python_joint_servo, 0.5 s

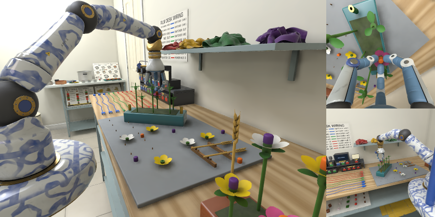R joints -44 42 -25 63 16 78 14, 548 289 157, 0 -2 -100, 99 13 -1, 16, tips 0 -14 145, 13 8 145, -15 9 146. Torso joints 537. Base. Camera 222 -549 323, 38 88 -28, 92 -40 -3
arm.servo_j([-0.767, 0.740, -0.428, 1.101, 0.277, 1.365, 0.248])
arm.gripper.move(0.016)
arm.move_thumb(0.000, -0.014, 0.145)
arm.move_index(0.013, 0.008, 0.145)
arm.move_middle(-0.015, 0.009, 0.146)
torso.move(0.537)
base.move(0.000, 0.000, 0.000)

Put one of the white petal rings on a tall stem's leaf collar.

arm.servo_j([-0.803, 0.536, -0.452, 1.268, 0.223, 1.399, 0.257])
arm.gripper.move(0.062)
arm.move_thumb(0.000, -0.039, 0.147)
arm.move_index(0.033, 0.020, 0.147)
arm.move_middle(-0.034, 0.020, 0.146)
